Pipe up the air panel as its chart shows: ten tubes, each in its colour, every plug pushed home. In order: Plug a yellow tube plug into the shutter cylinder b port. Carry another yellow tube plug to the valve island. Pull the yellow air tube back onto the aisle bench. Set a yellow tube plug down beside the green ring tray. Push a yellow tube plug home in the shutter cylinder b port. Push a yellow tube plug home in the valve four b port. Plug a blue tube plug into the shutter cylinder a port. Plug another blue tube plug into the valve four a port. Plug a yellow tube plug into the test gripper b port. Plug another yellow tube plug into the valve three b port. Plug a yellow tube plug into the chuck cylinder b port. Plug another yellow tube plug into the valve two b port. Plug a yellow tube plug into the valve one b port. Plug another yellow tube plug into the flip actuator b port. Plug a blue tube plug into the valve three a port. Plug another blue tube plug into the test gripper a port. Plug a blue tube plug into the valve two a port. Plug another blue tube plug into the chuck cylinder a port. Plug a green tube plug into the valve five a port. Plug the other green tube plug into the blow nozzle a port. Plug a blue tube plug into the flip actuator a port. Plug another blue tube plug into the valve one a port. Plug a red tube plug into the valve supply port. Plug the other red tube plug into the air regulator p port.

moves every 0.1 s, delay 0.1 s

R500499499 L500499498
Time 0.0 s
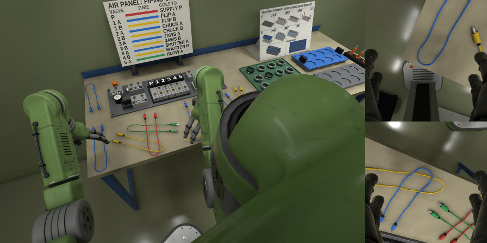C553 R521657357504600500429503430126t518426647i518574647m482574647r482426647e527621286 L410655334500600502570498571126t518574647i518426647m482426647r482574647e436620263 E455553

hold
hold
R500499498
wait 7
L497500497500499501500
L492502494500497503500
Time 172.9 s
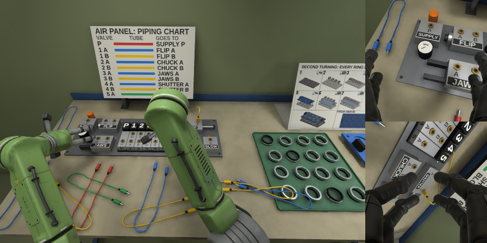C546 R493617352497584553444454569022t519481646i518519647m482519647r482482647e531614269 L399630360487563576598498519126t518574647i518426647m482426647r482574647e446625253 E500546

R519493496503512511500
R520494497503512511500
R521494497502512512500
R522495498502512512500
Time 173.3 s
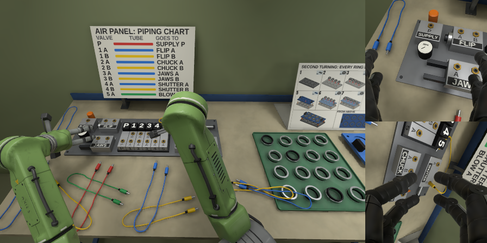C546 R500614351494581558465444575022t519481646i518519647m482519647r482482647e536616265 L399630360487563576598498519126t518574647i518426647m482426647r482574647e445625253 E500546

R522496498502511513500
R521496498502510513500
R520497498501510512500
R518499499500509509500
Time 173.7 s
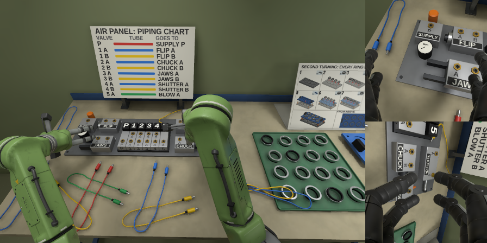C546 R509612351488578561489437577022t519481646i518519647m482519647r482482647e541618261 L399630360487563576598498519126t518574647i518426647m482426647r482574647e445625253 E500546

R514500499500506507500
R509499499501504505500
hold
hold
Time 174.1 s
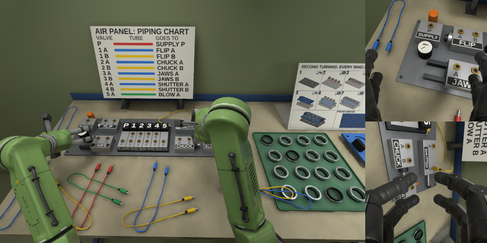C546 R515611351485576563504436577022t519481646i518519647m482519647r482482647e544619259 L399630360487563576598498519126t518574647i518426647m482426647r482574647e445626253 E500546

hold
R501500499
R503500498 B500501500
R504500498 B501503500
R506500497 B502506500
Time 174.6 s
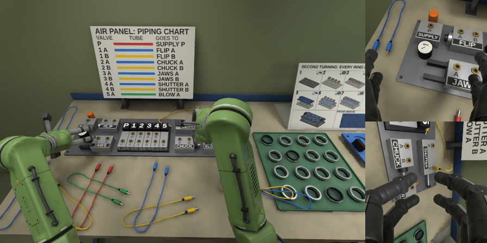C546 R515612351485576563504436577022t519481646i518519647m482519647r482482647e544619258 L399630360487563576598498519126t518574647i518426647m482426647r482574647e445626253 E500546

R507500497 B502507500
R508499497 B502509500
R509499496 B503510500
R511499495 B504512500
